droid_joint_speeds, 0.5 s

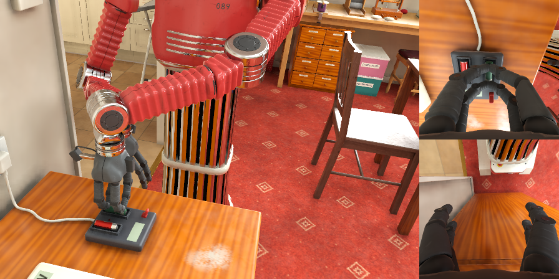R joints 11 22 -35 111 24 -105 -49, 359 -154 737, 0 0 -100, 0 100 0, 126, tips 18 -74 147, 18 74 147, -18 74 147, -18 -74 147. L joints 75 -9 -90 43 -104 79 -126, 575 -77 837, 0 0 -100, -100 -2 0, 0, tips 18 5 146, 18 -5 146, -18 -6 146, -18 4 146. Torso joints 477. Camera 1155 217 1410, -84 -13 -52, -20 98 8

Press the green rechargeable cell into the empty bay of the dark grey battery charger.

[0.00, 0.00, 0.00, 0.01, 0.00, 0.00, 0.00, 0.00, 0.000, 0.000, 0.000, 0.000, 0.000, 0.000, 0.000, 0.000, 0.000, 0.000, 0.000, 0.000, 0.04, 0.03, 0.01, 0.08, 0.01, 0.04, 0.04, 1.00, 0.000, 0.000, 0.000, 0.000, 0.000, 0.000, 0.000, 0.000, 0.000, 0.000, 0.000, 0.000, 0.000]
